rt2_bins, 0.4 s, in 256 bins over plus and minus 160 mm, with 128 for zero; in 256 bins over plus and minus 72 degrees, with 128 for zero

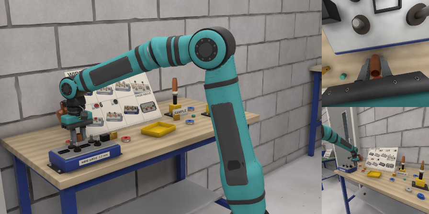R 572 407 24, 0 0 -100, -32 95 0, 26. Camera -772 704 517, 87 -42 -26, -44 -90 -3

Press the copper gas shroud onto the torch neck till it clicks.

0 129 124 158 128 128 128 255
